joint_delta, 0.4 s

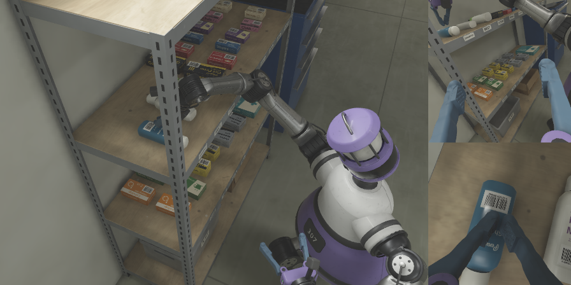R joints 140 33 -113 61 -90 97 62, 602 -388 570, 46 -38 -80, -68 -73 -4, 4. L joints 52 32 -12 116 -60 73 -23, 389 111 480, -9 -99 -7, -100 9 -1, 100. Torso joints 44. Camera 737 514 1404, -23 -65 -72, -94 34 0

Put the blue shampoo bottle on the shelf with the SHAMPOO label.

R510461496490497539525576 L498500500501499500499500 T501
